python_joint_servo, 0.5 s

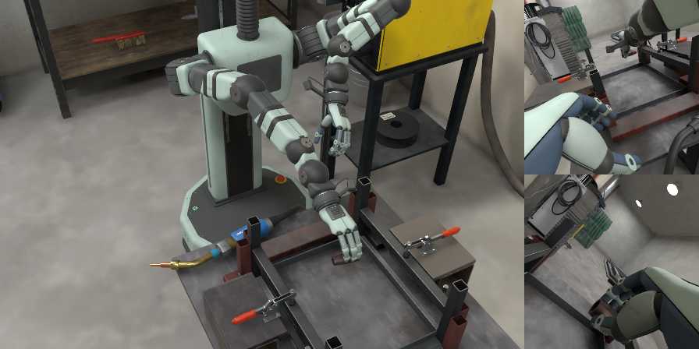R joints 113 -17 -9 43 8 -5 24, 807 -95 857, 52 3 -85, 85 -12 52, 17, tips 13 23 105, 18 53 106, 3 53 105, -11 52 102. L joints 139 36 63 133 47 19 24, 457 38 866, 13 -55 -82, -99 -12 -7, 55, tips 13 -5 105, 18 -73 106, 3 -73 105, -11 -73 102. Torso joints 505. Camera 1504 -648 1875, -67 32 -67, 44 90 -1
right.servo_j([1.979, -0.290, -0.159, 0.746, 0.136, -0.087, 0.423])
right.gripper.move(0.017)
right.move_thumb(0.013, 0.023, 0.105)
right.move_index(0.018, 0.053, 0.106)
right.move_middle(0.003, 0.053, 0.105)
right.move_ring(-0.011, 0.052, 0.102)
left.servo_j([2.421, 0.633, 1.099, 2.329, 0.818, 0.323, 0.420])
left.gripper.move(0.055)
left.move_thumb(0.013, -0.005, 0.105)
left.move_index(0.018, -0.073, 0.106)
left.move_middle(0.003, -0.073, 0.105)
left.move_ring(-0.011, -0.073, 0.102)
torso.move(0.505)

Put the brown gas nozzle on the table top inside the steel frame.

right.servo_j([1.872, -0.289, -0.169, 0.647, 0.156, -0.090, 0.419])
right.gripper.move(0.002)
right.move_thumb(0.014, 0.047, 0.096)
right.move_index(0.017, 0.038, 0.100)
right.move_middle(0.004, 0.049, 0.104)
right.move_ring(-0.010, 0.048, 0.100)
left.servo_j([2.421, 0.631, 1.100, 2.328, 0.818, 0.323, 0.421])
left.move_thumb(0.013, -0.006, 0.105)
left.move_ring(-0.011, -0.074, 0.102)
